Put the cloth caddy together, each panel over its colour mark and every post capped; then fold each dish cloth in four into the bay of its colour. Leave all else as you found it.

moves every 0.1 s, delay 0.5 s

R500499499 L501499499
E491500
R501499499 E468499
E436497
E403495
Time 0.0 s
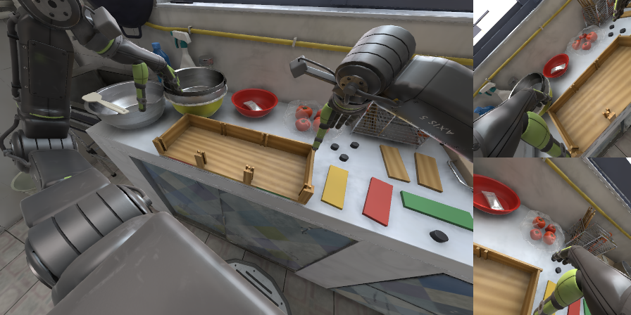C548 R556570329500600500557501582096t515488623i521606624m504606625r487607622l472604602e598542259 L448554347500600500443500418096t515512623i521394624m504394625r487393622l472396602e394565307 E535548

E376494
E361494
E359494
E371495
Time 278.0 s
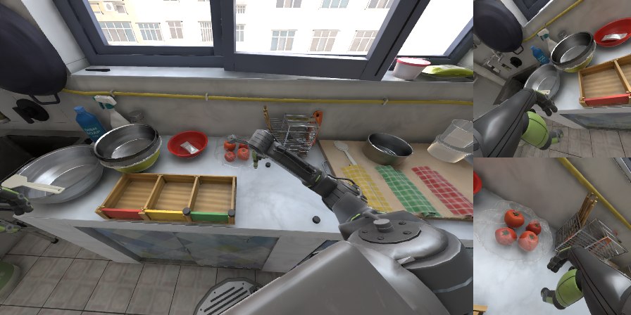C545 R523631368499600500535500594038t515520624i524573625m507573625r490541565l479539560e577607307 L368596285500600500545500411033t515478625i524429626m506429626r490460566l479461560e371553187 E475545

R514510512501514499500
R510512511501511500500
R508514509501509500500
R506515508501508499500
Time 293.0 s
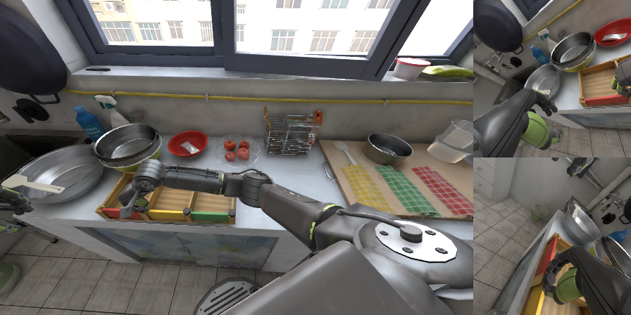C545 R414635313499600500401499513020t515528625i523563625m507564626r490541561l479540555e514600310 L369596286500600500545500411033t515478625i524429626m506429626r490460566l479461560e372553188 E475545

R502496499t501508498i499496499m500495498r500501498l501501498
R501495499t501508498r500501497
R501494500l500500498
R501495500r500501497l500500498
R501496500t500508498
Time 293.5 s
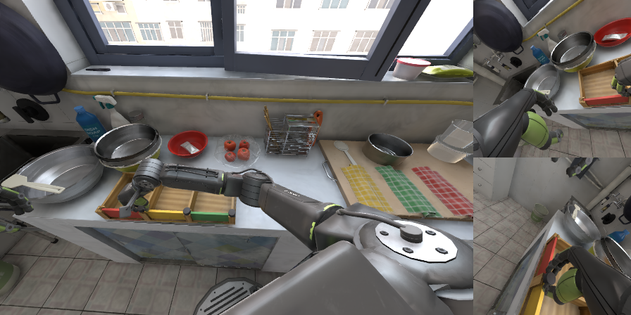C545 R414634312499600500401499513019t515529624i524563625m507564625r490541562l479540556e514600310 L369596286500600500545500411033t515478625i524429626m506429626r490460566l479461560e372553188 E475545

R501497499l500501498
R501499499r500501499
R501501499
R501503499
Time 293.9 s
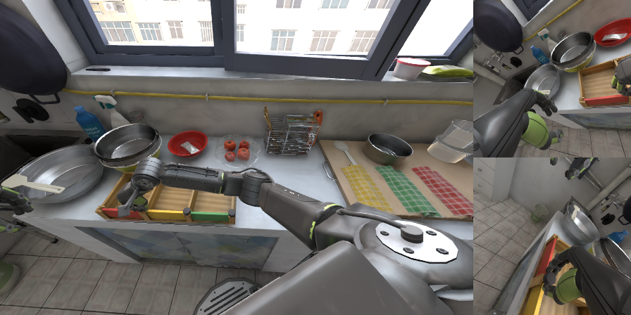C545 R414633313499600500401499513019t515529624i523562625m507563625r490542559l478540553e514599311 L369596286500600500545500411033t515478625i524429626m506429626r490460566l479461560e372553188 E475545

R501503499
R501503500
R501502500
R502502499
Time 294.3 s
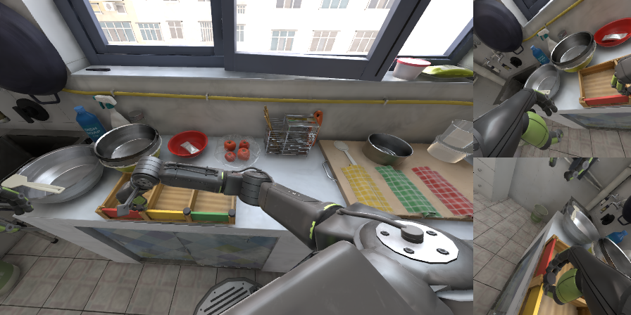C545 R414633312499600500401499513019t515529624i523562625m507563625r490543557l478541552e514599311 L369596286500600500545500411033t515478625i524429626m506429626r490460566l479461560e372553188 E475545

R502501499
R501501500
R501501500
R501501499
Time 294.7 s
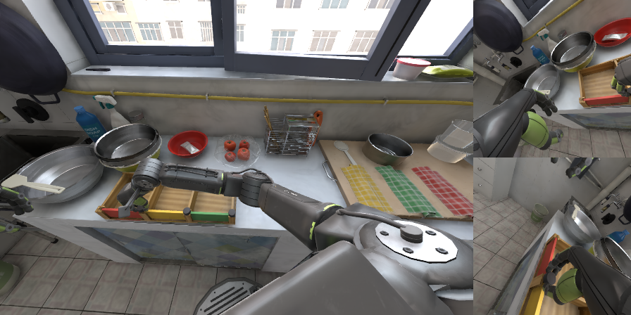C545 R414634313499600500401499513019t515529624i523562625m507563625r490543557l478541552e514600310 L369596286500600500545500411033t515478625i524429626m506429626r490460566l479461560e372553188 E475545

R501501500
R501501500
hold
hold
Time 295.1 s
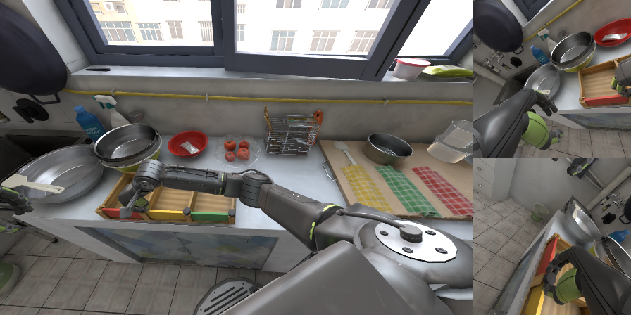C545 R414635312499600500401499513019t515529624i523562625m507563625r490543557l478541552e514600310 L369596286500600500545500411033t515478625i524429626m506429626r490460566l479461560e372553188 E475545

hold
hold
Rt500506499i500498499m500497499
Rt500502500i500499500m500499500
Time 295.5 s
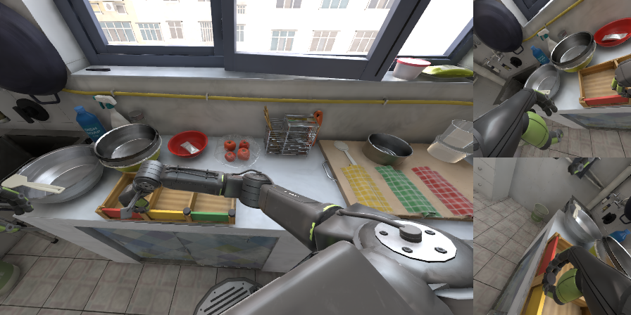C545 R414636313499600500401499513019t515529624i523562625m507563625r490543557l478541552e514601310 L369596286500600500545500411033t515478625i524429626m506429626r490460566l479461560e372553188 E475545

Rt500499500i500501500m500501500
Rt500497500i500503500m500503500
Rt500497500i500504500m500504500
hold
Rt500498500
R502499499t500498500
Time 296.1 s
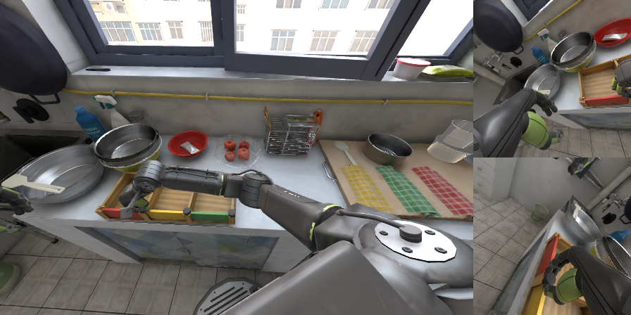C545 R414636313499600500401499513021t515527625i523563625m507564625r490543557l478541552e514601310 L369596286500600500545500411033t515478625i524429626m506429626r490460566l479461560e372553188 E475545

Rt500498500
Rt500498500
hold
R501498500
R501497500
